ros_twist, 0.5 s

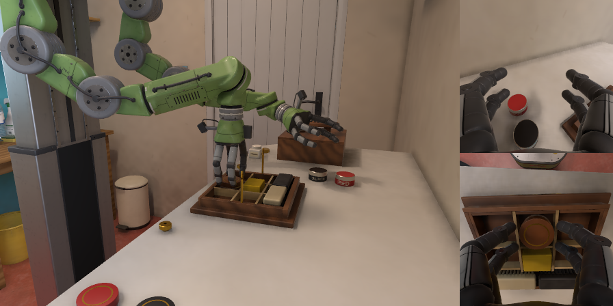R 473 -3 58, 0 0 -100, -6 100 0, 59, tips 19 -37 146, 18 38 147, -18 38 147, -18 -37 146. L 686 189 143, 83 -49 -28, -51 -86 0, 86, tips 18 51 147, 18 -51 147, -18 -51 146, -18 50 147. Base. Camera 763 -740 333, -36 90 -26, 93 37 0

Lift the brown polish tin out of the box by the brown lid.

right_twist: {linear: {x: 0.000, y: -0.001, z: -0.014}, angular: {x: 0.00, y: 0.00, z: 0.00}}
right_gripper: {position: 0.059}
right_thumb: {thumb_x: 0.000, thumb_y: 0.000, thumb_z: 0.000}
right_index: {index_x: 0.000, index_y: 0.000, index_z: 0.000}
right_middle: {middle_x: 0.000, middle_y: 0.000, middle_z: 0.000}
right_ring: {ring_x: 0.000, ring_y: 0.000, ring_z: 0.000}
left_twist: {linear: {x: 0.000, y: 0.000, z: 0.000}, angular: {x: 0.00, y: 0.00, z: 0.00}}
left_gripper: {position: 0.086}
left_thumb: {thumb_x: 0.000, thumb_y: 0.000, thumb_z: 0.000}
left_index: {index_x: 0.000, index_y: 0.000, index_z: 0.000}
left_middle: {middle_x: 0.000, middle_y: 0.000, middle_z: 0.000}
left_ring: {ring_x: 0.000, ring_y: 0.000, ring_z: 0.000}
cmd_vel: {linear: {x: 0.000, y: 0.000}, angular: {z: 0.000}}
